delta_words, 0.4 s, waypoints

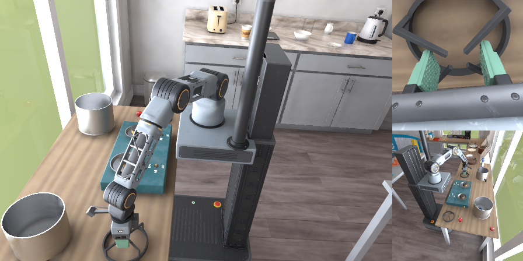R -172 839 584, 0 100 0, -5 0 100, 58. Base. Camera 892, 4 57 82, 100 -8 0

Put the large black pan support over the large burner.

R right 0 tipaway 0 close 24
